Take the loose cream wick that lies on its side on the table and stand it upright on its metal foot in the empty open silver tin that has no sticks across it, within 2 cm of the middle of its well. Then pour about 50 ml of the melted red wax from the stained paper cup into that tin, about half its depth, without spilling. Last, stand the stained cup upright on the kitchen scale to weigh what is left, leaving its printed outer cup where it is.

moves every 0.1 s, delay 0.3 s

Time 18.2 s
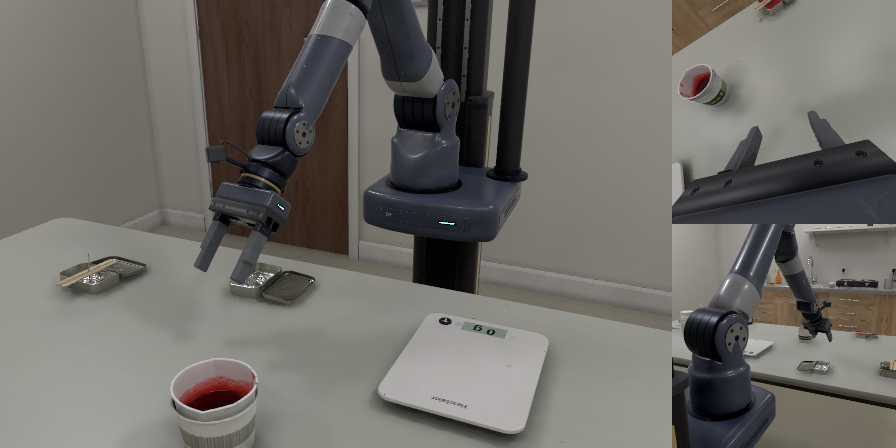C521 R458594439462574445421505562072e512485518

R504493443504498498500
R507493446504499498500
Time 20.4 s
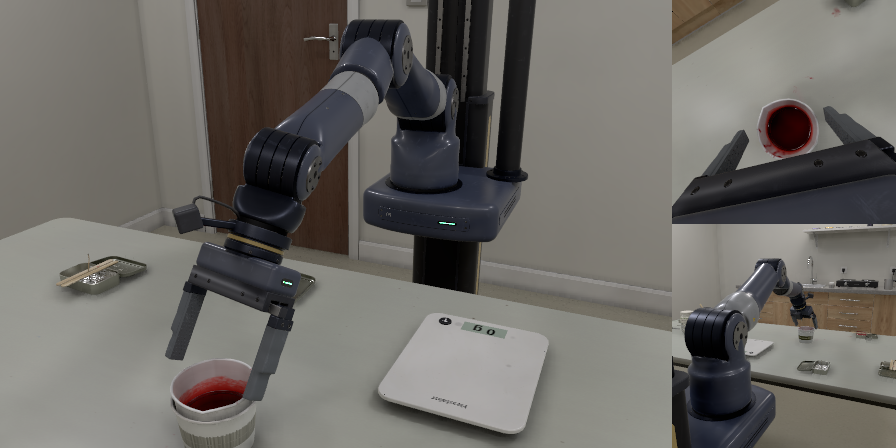C521 R469596383468585458420500560110e516524485

hold
hold
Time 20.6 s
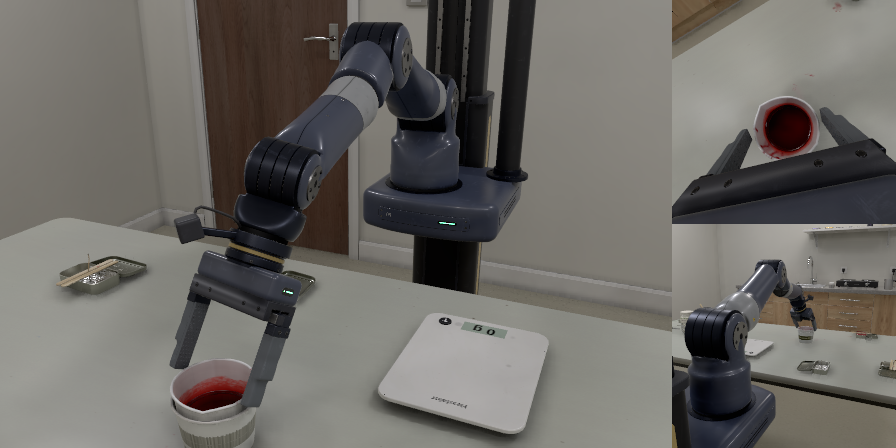C521 R469598383468585458420500560096e516525484

hold
hold
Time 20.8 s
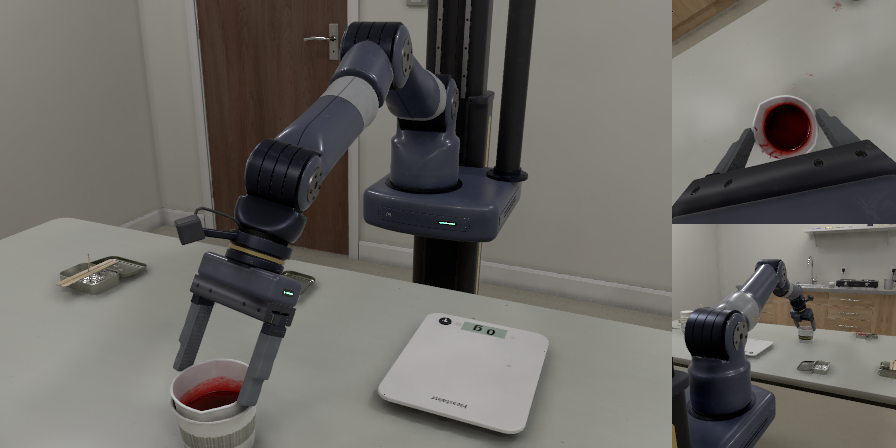C521 R469599383468585458420500560086e516524484

hold
hold
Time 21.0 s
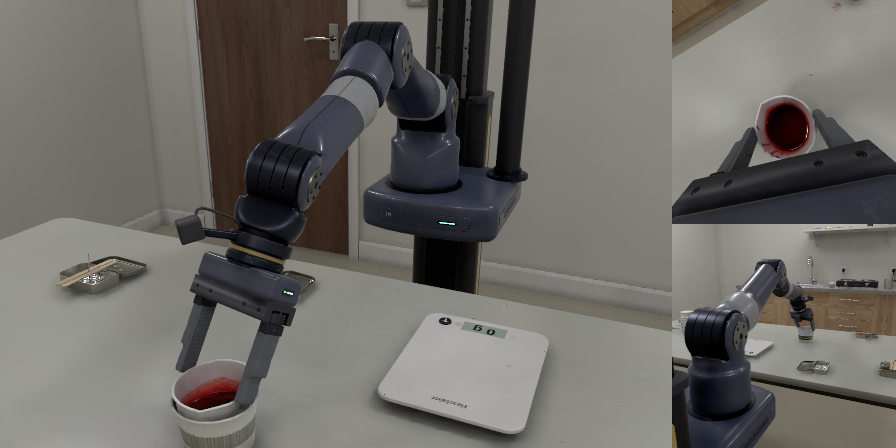C521 R469598383468585458420500560081e516524484

R499500501500500500495
hold
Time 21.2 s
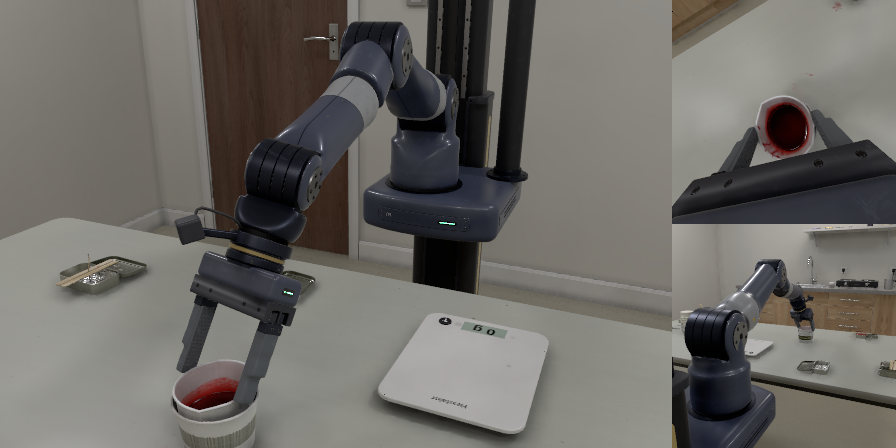C521 R469598383468585458420500560078e516524484

hold
hold
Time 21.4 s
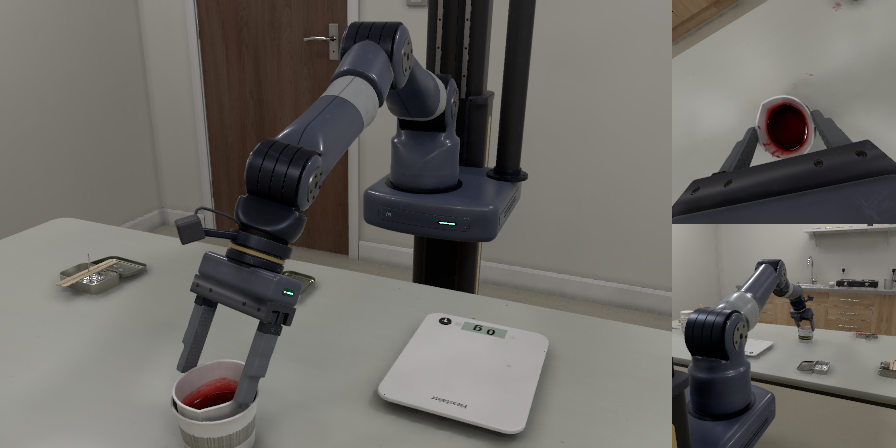C521 R469598383468585458420500560078e516524484

R500494501
R500486501
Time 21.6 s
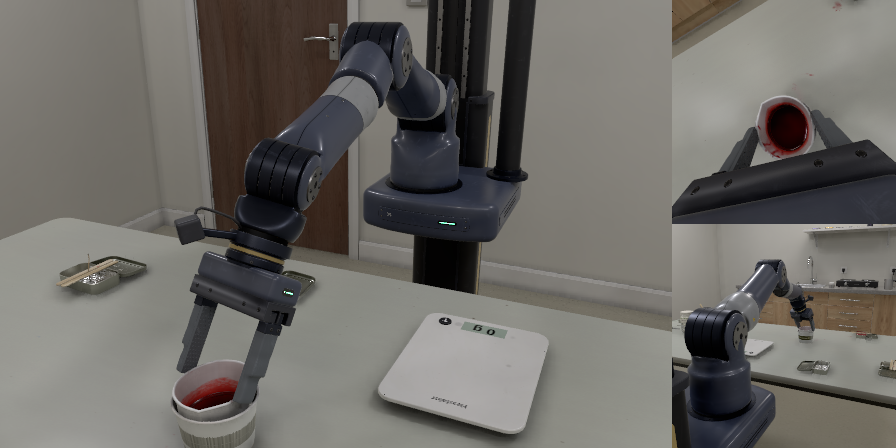C521 R469598383468585458420500560077e516525484

R500475500
R500469501
